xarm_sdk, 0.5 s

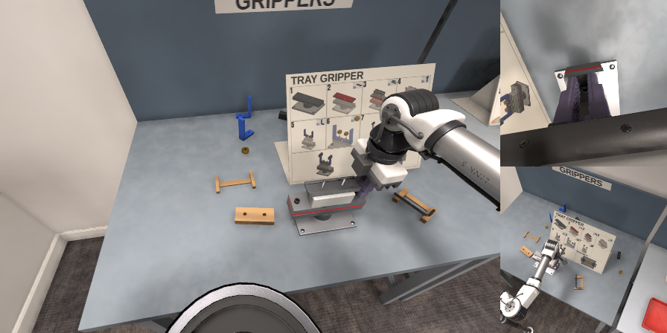R 560 -295 85, 0 0 -100, -99 -13 0, 12. Base. Camera 249 -5 528, 67 -5 -74, -7 -100 0
arm.set_servo_cartesian([560.4, -295.3, 84.8, -179.9, -0.2, -82.6])
arm.set_gripper_position(90)
base.move(0.0, 0.0, 0.0)

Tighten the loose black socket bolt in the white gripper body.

arm.set_servo_cartesian([556.9, -295.1, 84.7, -179.8, 0.1, -112.6])
arm.set_gripper_position(206)
base.move(-0.1, 0.1, 0.0)
